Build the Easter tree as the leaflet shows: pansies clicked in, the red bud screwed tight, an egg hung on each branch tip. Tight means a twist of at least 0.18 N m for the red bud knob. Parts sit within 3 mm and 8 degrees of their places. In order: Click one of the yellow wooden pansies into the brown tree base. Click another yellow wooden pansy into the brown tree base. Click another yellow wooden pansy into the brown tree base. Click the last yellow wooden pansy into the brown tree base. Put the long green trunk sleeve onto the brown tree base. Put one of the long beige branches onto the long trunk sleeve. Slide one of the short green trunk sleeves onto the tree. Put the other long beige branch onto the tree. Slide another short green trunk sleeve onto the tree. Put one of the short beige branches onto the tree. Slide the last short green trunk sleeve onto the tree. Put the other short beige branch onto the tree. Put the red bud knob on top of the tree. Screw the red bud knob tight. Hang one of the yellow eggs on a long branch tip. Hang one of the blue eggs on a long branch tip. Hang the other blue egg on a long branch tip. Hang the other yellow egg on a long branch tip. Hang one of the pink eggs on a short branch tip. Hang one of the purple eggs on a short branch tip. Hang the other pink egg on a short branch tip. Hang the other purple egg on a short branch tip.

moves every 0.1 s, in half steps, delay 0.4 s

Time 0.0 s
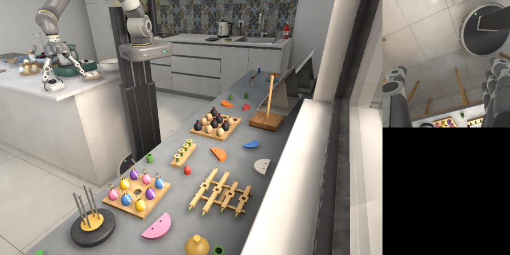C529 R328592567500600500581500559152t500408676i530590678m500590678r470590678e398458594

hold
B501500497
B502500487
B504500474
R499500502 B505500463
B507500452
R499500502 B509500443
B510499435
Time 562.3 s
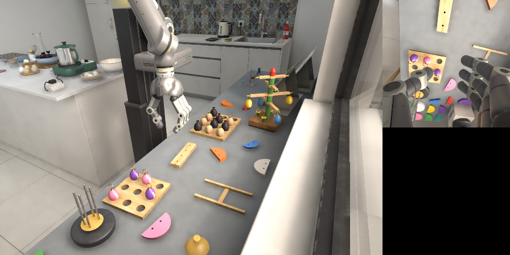C529 R467611446500599489597497475051t500462676i530536678m500536678r470536678e430472514

R418536446500484503500e456552480
R419536448500484503500e460554480
R424536451501486502500e464554482
R427538455501486502500e470554483
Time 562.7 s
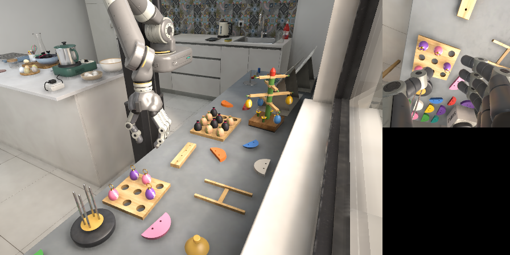C529 R451618436501600490599498486051t500462676i530536678m500536678r470536678e419483509

R438544459500490503500e476556481
R451548464500494503500
R463548473498496501500
R472548479
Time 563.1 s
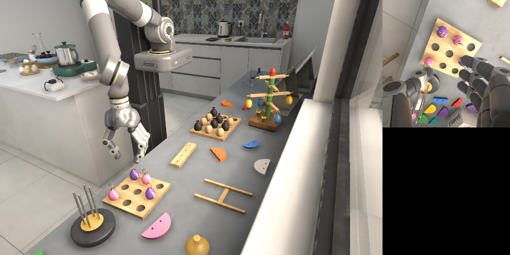C529 R431628424501600492600499499051t500462676i530536678m500536678r470536678e410495505

R478540484
R486532488
R490522493
R491514494
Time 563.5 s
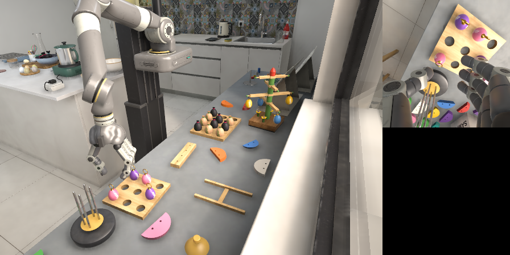C529 R424637419501600492600500501051t500462676i530536678m500536678r470536678e407507501

R496506498
R500502500
hold
hold
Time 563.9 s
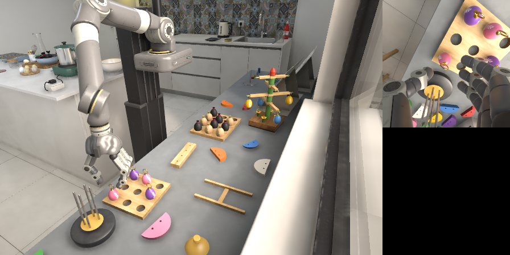C529 R421643417500600492600500501051t500462676i530536678m500536678r470536678e407512499

R498502501
R500508503
R500518503
R500526503
R498532501
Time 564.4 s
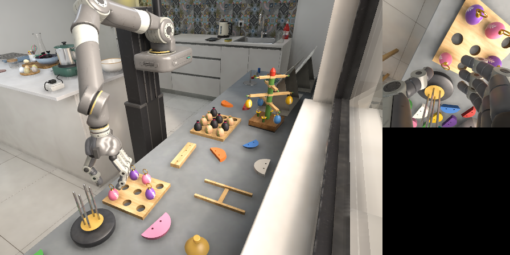C529 R421643417500600491600500501051t500462676i530536678m500536678r470536678e407512499

R498536501
R498536501
R500532500
R499526498
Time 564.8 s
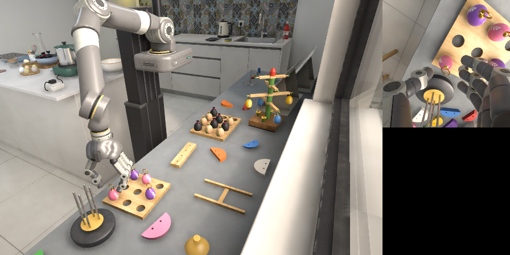C529 R421648417500600491600500501051t500462676i530536678m500536678r470536678e407516498

R499518498
R500512500e497512500
R501506502e496508501
R501502502
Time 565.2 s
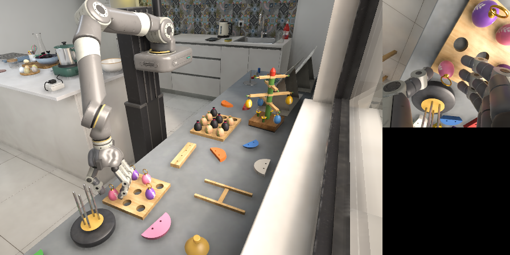C529 R420656417500600491600500501051t500462676i530536678m500536678r470536678e407521496

hold
hold
R500500500t500508500i500492500m500491500r500492500
Rt500501500i500500501m500499500r500500501
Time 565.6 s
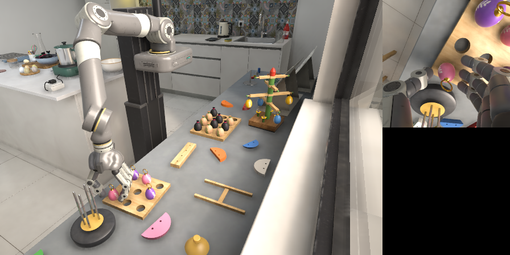C529 R420657417500600491600500501051t500462676i530536678m500536678r470536678e407523496

Rt500504499i500499500m500498499r500499500
Rt500505500i500495500m500494500r500495500
Rt500504500i500495500m500495500r500495500
Rt500504500i500495500r500495500
Rt500504500i500495500m500497500r500495500
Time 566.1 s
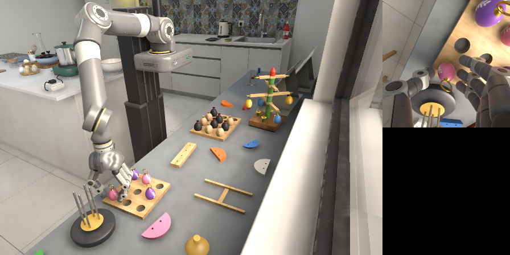C529 R420657417500600491600500501044t500465675i530534678m500533678r470534678e407523496

Rt500502500i500499500m500498500r500499500
Rt500503500i500498500m500497500r500498500
Rt500499500m500499500
Rt500503500i500498500m500498500r500498500
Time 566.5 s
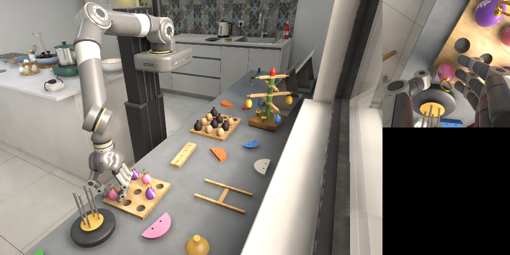C529 R420657417500600491600500501034t500470675i530528678m500528678r470528678e407523496

Rt500503499m500498499
hold
Rt500503499i500498499m500497499r500498499
hold
Ri500499500r500499500
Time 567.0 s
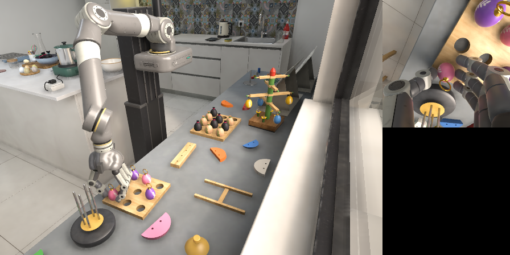C529 R420657417500600491600500501032t500471675i530526678m500527678r470526678e407523496

Rm500496499
R500496500
R500488500
R500474500
R501460502
R503444500
